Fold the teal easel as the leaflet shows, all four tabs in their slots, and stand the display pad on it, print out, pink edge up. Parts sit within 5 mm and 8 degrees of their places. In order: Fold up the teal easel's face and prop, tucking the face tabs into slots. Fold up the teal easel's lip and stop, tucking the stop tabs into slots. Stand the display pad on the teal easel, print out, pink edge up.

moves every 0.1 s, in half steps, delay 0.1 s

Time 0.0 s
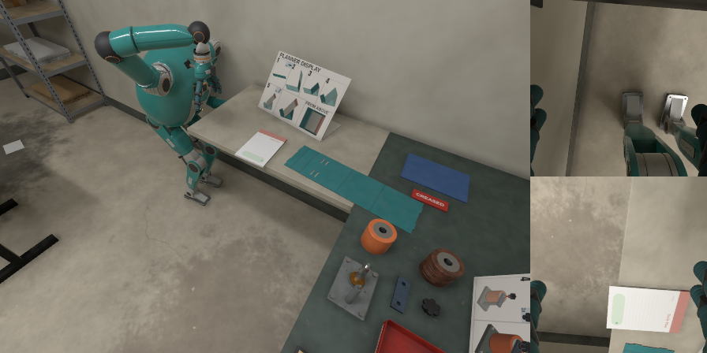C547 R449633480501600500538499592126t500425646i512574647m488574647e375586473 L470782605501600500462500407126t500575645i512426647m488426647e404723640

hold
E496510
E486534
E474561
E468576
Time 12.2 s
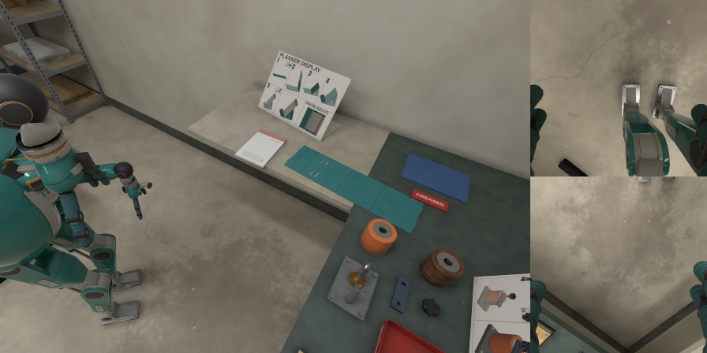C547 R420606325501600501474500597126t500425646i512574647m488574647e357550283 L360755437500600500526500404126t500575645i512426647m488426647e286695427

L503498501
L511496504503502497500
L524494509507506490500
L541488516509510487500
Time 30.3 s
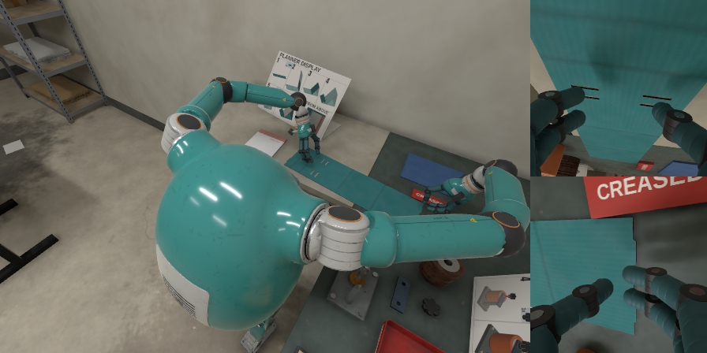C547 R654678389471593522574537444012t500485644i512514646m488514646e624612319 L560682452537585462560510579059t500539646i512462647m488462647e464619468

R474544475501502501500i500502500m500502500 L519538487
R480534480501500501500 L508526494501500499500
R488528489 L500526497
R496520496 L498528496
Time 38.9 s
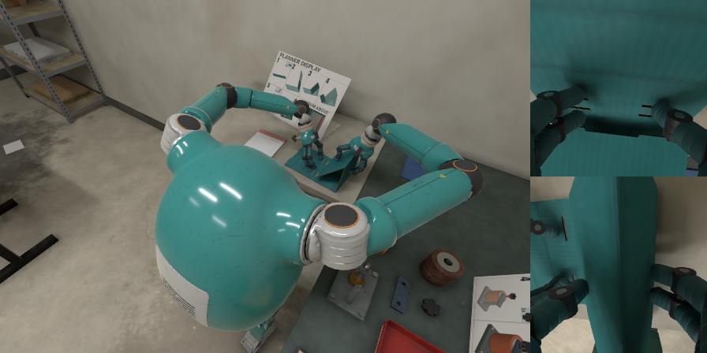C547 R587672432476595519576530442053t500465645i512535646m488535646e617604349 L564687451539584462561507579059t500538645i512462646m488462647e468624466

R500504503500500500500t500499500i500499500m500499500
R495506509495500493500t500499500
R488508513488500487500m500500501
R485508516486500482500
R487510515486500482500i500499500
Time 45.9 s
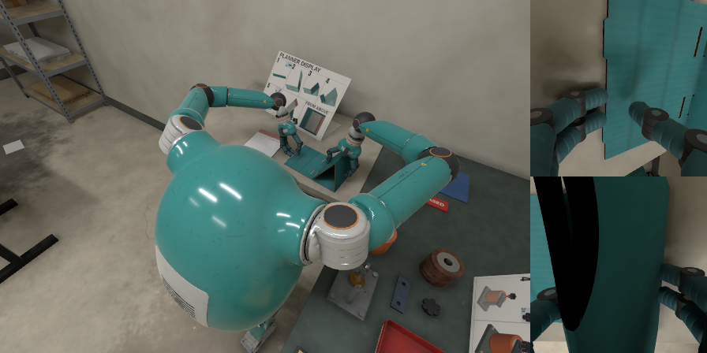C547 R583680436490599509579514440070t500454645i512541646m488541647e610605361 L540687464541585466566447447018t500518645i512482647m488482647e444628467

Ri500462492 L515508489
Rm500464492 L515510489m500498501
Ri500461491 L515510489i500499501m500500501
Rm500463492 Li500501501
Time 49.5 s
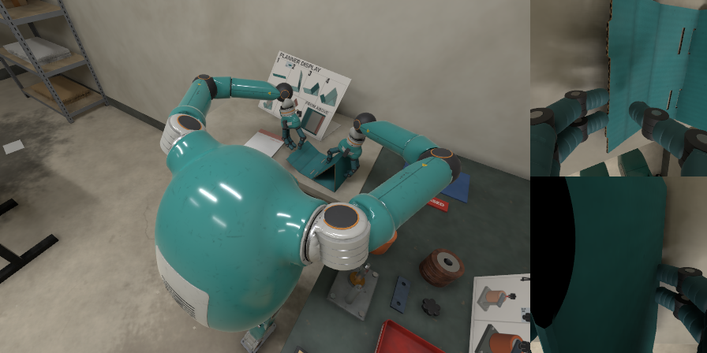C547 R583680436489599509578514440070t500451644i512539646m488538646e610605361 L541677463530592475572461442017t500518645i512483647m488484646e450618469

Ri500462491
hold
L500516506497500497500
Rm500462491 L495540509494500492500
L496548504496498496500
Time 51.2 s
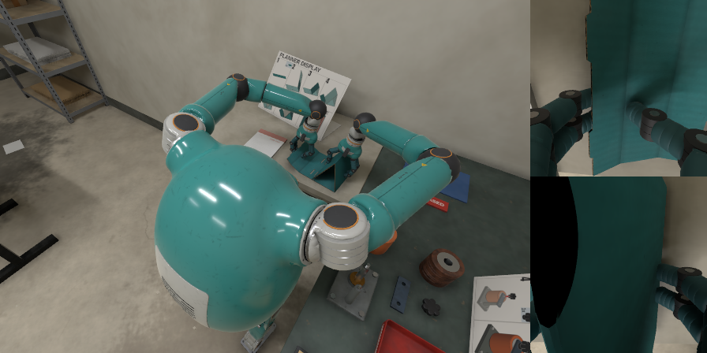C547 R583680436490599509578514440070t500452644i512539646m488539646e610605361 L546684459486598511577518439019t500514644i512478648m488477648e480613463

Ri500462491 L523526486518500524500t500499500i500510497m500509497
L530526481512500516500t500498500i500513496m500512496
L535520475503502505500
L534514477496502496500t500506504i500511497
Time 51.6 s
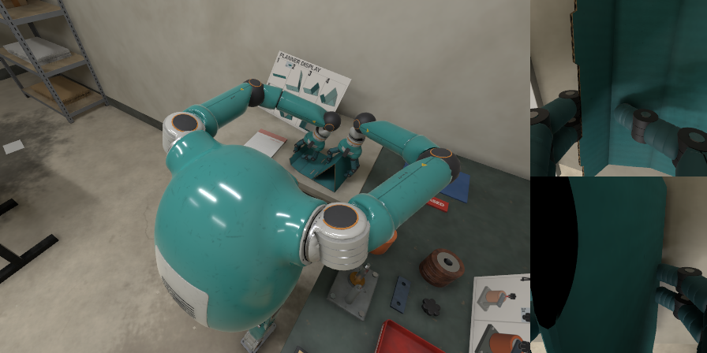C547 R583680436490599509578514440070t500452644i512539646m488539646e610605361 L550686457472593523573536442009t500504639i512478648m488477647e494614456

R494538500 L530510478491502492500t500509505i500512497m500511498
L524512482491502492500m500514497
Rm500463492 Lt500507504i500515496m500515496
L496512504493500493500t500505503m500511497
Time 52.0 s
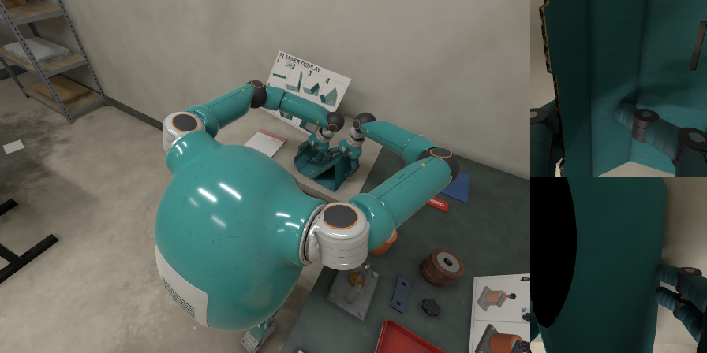C547 R583680436490599509578514440070t500452644i512539646m488539646e610605361 L554687453476595519574531440011t500509642i512481647m488481647e496614455

L479500521486500485500i500504499m500504499
L464496532480500480500t500501500i500501500m500501500
L456494538479500479500t500500501i500501500
Rm500463491 L462496534485498484500t500497499i500501500
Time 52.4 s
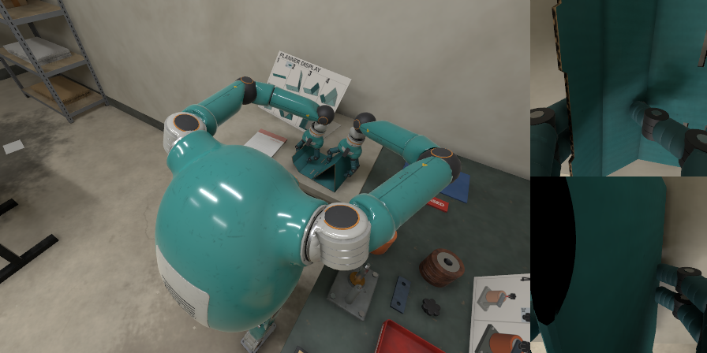C547 R583680436490599509579514440070t500451644i512539646m488538647e610605361 L550685456488599510577515438017t500519645i512485646m488485646e487614461

L479502521493500493500t500494499m500502500
Lm500501500
Lt500497499i500501500
L499506504
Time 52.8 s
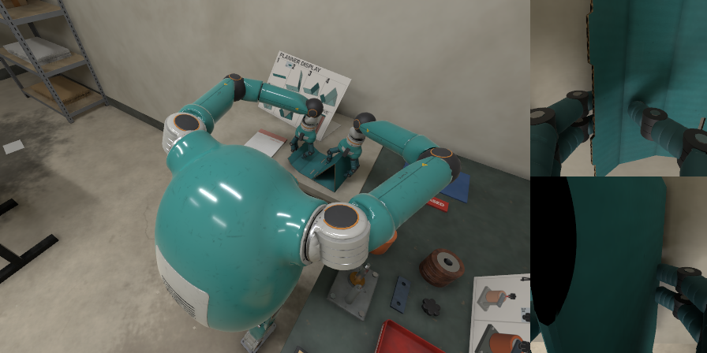C547 R583680436490599509579514440070t500451644i512539646m488538647e610605361 L546684459494600505577508437015t500517645i512485646m488485646e477614465

L498510506500498503500t500499500i500501500
L498516506503500505500i500500499m500499500
L499522504509500514500t500499500i500500499
L501524501519500524500
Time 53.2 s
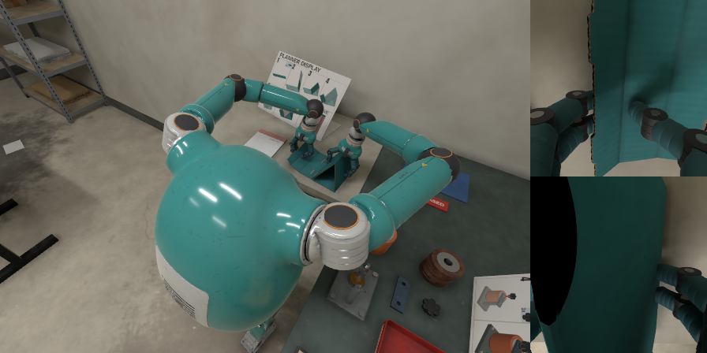C547 R583680436490599509579514440070t500452644i512539646m488538647e610605361 L546685459492599507577511438016t500517645i512484647m488483647e477614464

L507522498521500527500i500502500
R496540499 L508520497520500526500t500499500i500504499m500504499
L507518498514500520500t500498500i500507498m500507498
Ri500462490 L503516500508500512500
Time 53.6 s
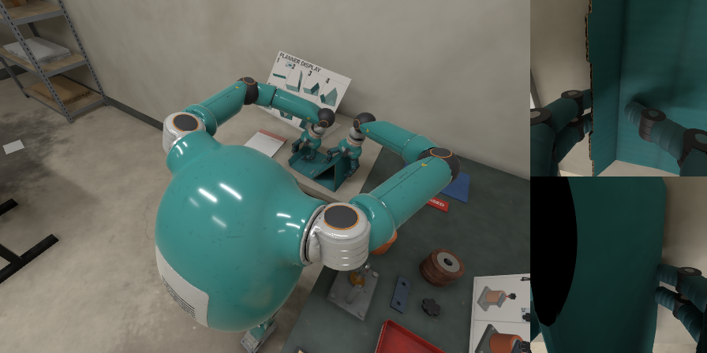C547 R583680436490599509579514440070t500451644i512539646m488538647e610605361 L547687458476595520574531440016t500513643i512480648m488480648e489614459

hold
hold
Rm500463490 Lt500504502i500506498m500506498
L508510497t500505503i500505499m500504499
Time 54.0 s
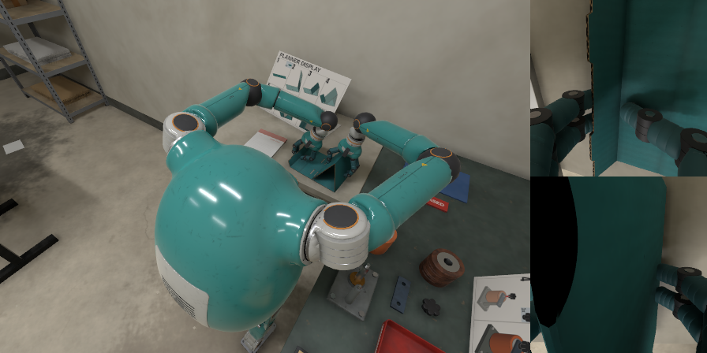C547 R583680436490599509579514440070t500451644i512539646m488539646e610605361 L547687458473594522573535441012t500510642i512481647m488481647e492614458

L516508490502500504500t500506503
L525508484i500504499
L530506478
R494540500 L530506478496502496500m500506498
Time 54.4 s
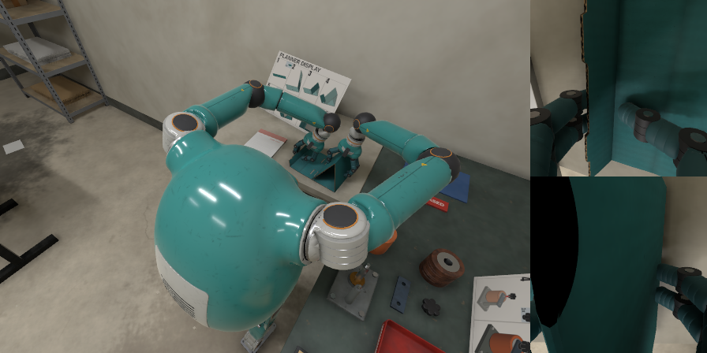C547 R583680436490599509579514440070t500452644i512539646m488539646e610605361 L549687457471593523573537443015t500508641i512476649m488476649e495615455

L531504477491502489500t500508504
L529504480489502488500i500512497m500511497
Lt500502501i500515496m500515496
L505506497491502492500t500497499i500518496m500518496
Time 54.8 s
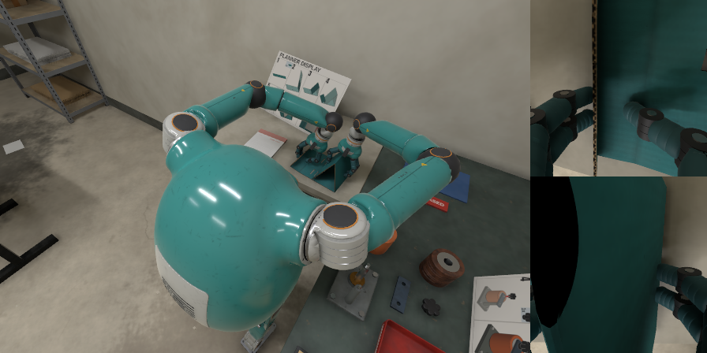C547 R583680436490599509578514440070t500452644i512539646m488539646e610605361 L552687454475595520574532441023t500513644i512472649m488472649e495615455

L487502512485502484500i500518495
L473496524480502477500t500496499m500516496
L466494529478500473500t500507502i500505498m500505498e411492544
L503502503501500501500i500501500e504500498
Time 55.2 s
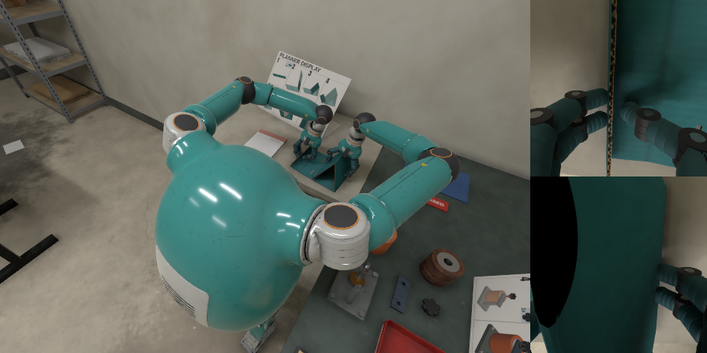C547 R583680436490599509579514440070t500451644i512539646m488538646e610605361 L547686458489599509577514438007t500511643i512486645m488486646e481614463

L518506492509500514500i500498501
Lt500504501i500498501m500498501
L504506501t500503501
Ri500462490 Lt500503501i500503499m500503500
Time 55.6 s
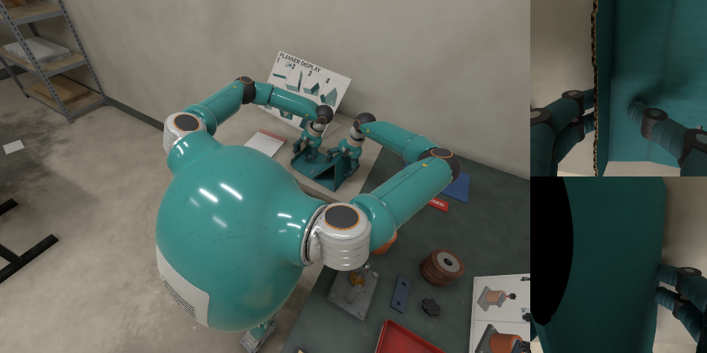C547 R583680436490599509579513440070t500451644i512539646m488538646e610605361 L549686457484598513576521439019t500517645i512481647m488480647e486614461

Lm500504499
L498506506494500495500t500503501i500504499
L484502515485502484500m500505499
L481500518483502480500i500504499
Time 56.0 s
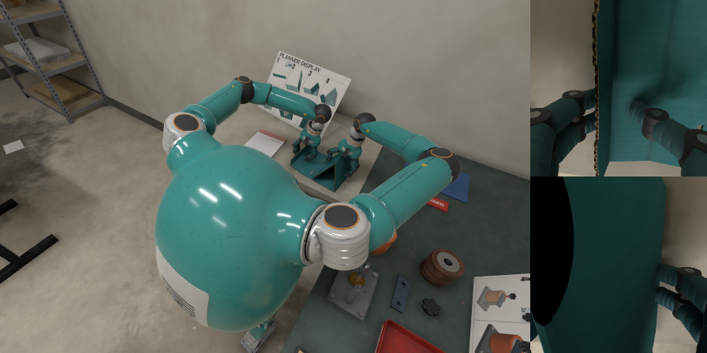C547 R583680436490599509579514440070t500451644i512539646m488538646e610605361 L548686458487599510577517438020t500519646i512482647m488482647e485614462

L488502513i500502500m500502500
Lt500499500i500499500m500499500
Lm500498500
hold
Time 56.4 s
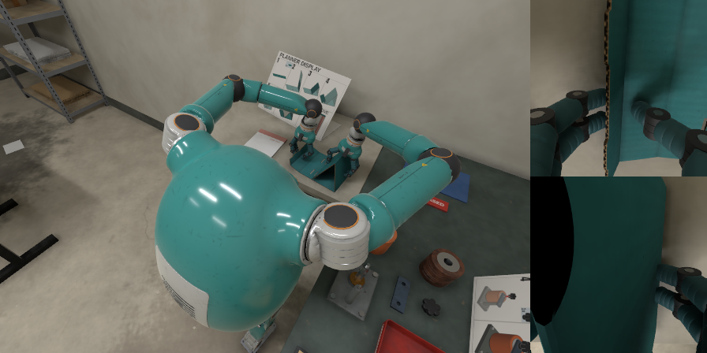C547 R583680436490599509579514440070t500451644i512539646m488538646e610605361 L546685459494600505577508437018t500520646i512484647m488485646e476615465

L501504501494500495500t500507499i500491500m500491500
L502508494485498484500t500515499i500484500m500483500
L505512488480498477500t500514500i500485500m500485500
L513514488479498476500
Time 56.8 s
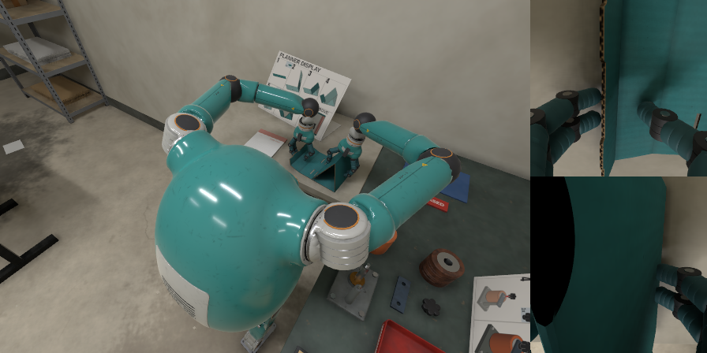C547 R583680436490599509579514440070t500451644i512539646m488538646e610605361 L546686458502600498578497437038t500529645i512474647m488473647e473616466

L518510489479500476500
L518502492480500477500
L514488493481500476500
L510476498481500476500
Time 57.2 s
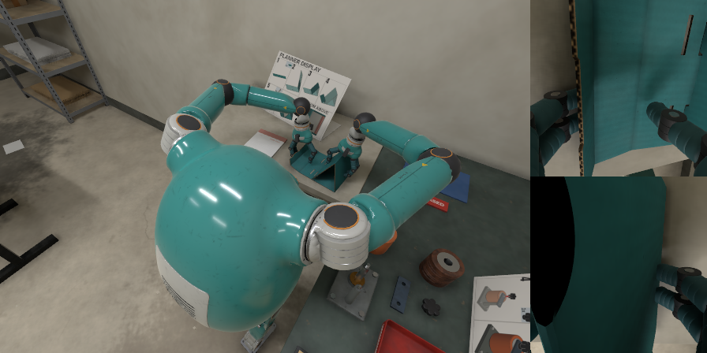C547 R583680436490599509579514440070t500451644i512539646m488538646e610605361 L550686454519597484576475440050t500534646i512467647m488467646e466621467

L511470496482500478500
L518470492482500478500
L526476486482500478500i500502500m500502500
L533482478482500478500m500504500
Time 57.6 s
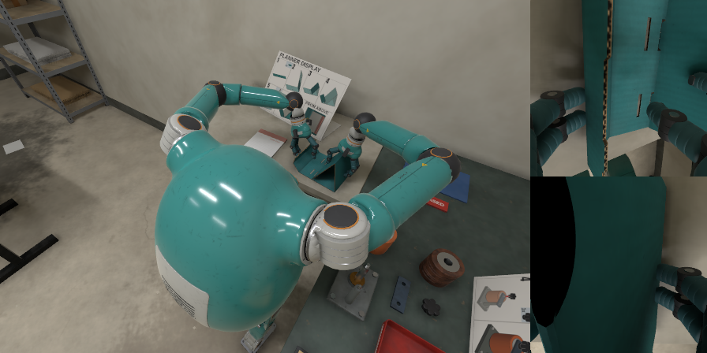C547 R583680436490599509579514440070t500451644i512539646m488538646e610605361 L553679452537588471569453445053t500534646i512464647m488464647e457624468

L539492473483500483500i500505500
L542500470486500485500m500506500
L538512472491500489500i500507500m500507500
L532522475492500491500i500506499
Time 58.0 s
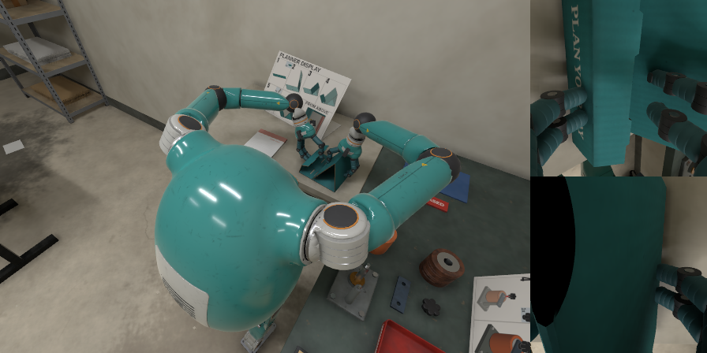C547 R583680436490599509579514440070t500451644i512539646m488538646e610605361 L560677446546581463563441449052t500534646i512465647m488465647e459628467

L524520482i500507499m500506499
L514514491m500506499
L510510495i500502500m500507500
Lm500507500
L495502506i500500501m500507500
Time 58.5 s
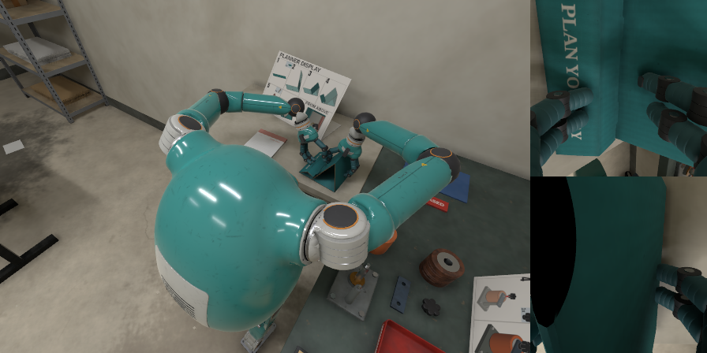C547 R583680436490599509579514440070t500451644i512539646m488538646e610605361 L563679445547580462562440450049t500534646i512470646m488465646e460630466

L472488526i500499501m500508500
L446480549
L429480562499500501500i500497500m500498500
L441486552500500503500m500496500
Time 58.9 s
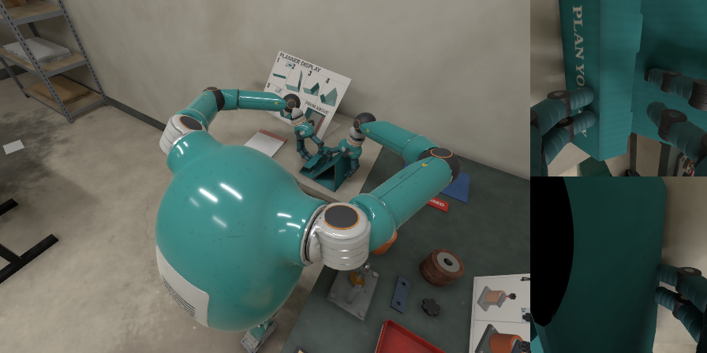C547 R583680436490599509579514440070t500451644i512539646m488538646e610605361 L557676449548579462562439451046t500534646i512469647m488472646e454628467

L471494527i500498500m500495500
hold
hold
hold
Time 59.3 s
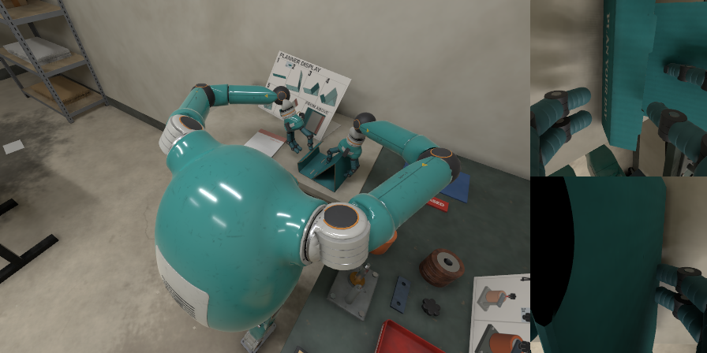C547 R583680436490599509579514440070t500451644i512539646m488538646e610605361 L548673456547580462562440450049t500534646i512467647m488467646e447626468

L502506504t500499500i500501500m500501500
L496514507t500495500i500505500m500509500
L494522510500500503500m500510500
L506518502502500504500t500494500i500505500m500505500
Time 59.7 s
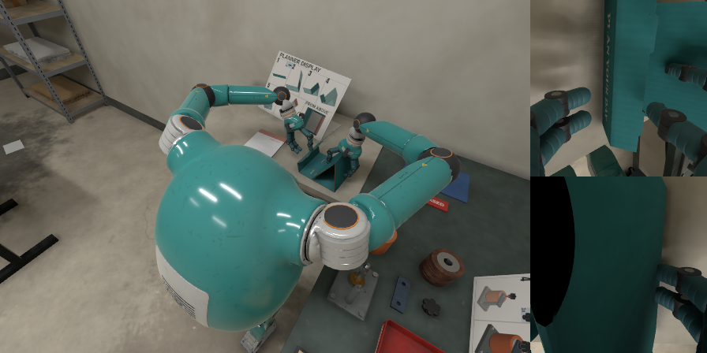C547 R583680436490599509579514440070t500451644i512539646m488538646e610605361 L548674456547580462563440450047t500533646i512468647m488469646e447626468

L522512487503500505500t500494500i500506500m500504500
L529506483506500505500t500499499i500501499m500500501
L523506486506500505500t500493498i500505499m500506499
L514504493t500492498i500506499m500507499
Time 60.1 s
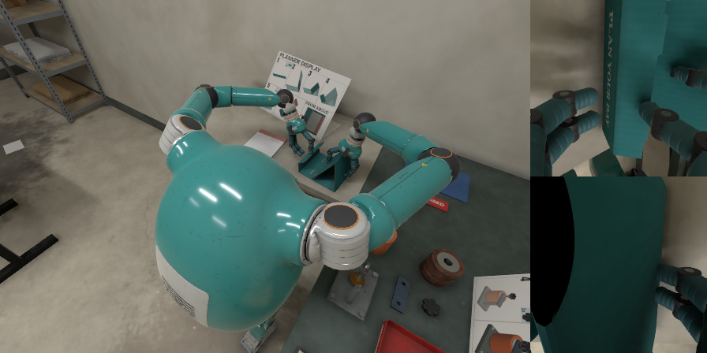C547 R583680436490599509579514440070t500451644i512539646m488538646e610605361 L551676453544583465565444448034t500526645i512474646m488476647e452626468

Lt500492498i500506499m500507498
Lt500494499i500505499m500505499
L502508504500500503500t500503502i500498501m500496501
L504518501509500514500t500505502
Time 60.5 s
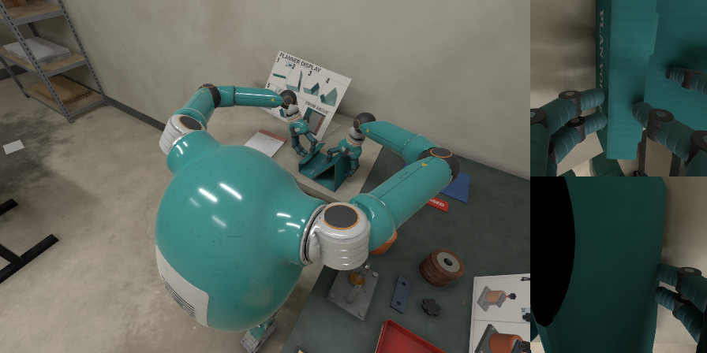C547 R583680436490599509579514440070t500451644i512539646m488538646e610605361 L552676452543583466565445448022t500520644i512480645m488483645e453626468

Rm500464490 L508528497517502523500t500505502
L514528493517502523500t500502501
L516528490514500520500e552484495
L516524490514498518500t500498500m500499500
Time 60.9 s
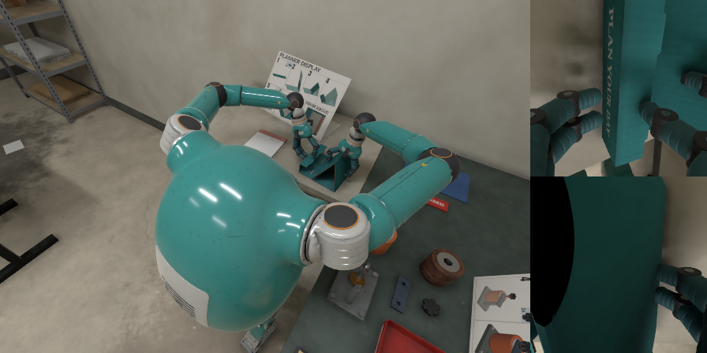C547 R583680436490599509579514440070t500451644i512539646m488538646e610605361 L554680451533591474571458443032t500527646i512477647m488478646e460624468

L515520492512500516500t500496499
L510514498508500512500
L503510503t500495499
Lt500495499
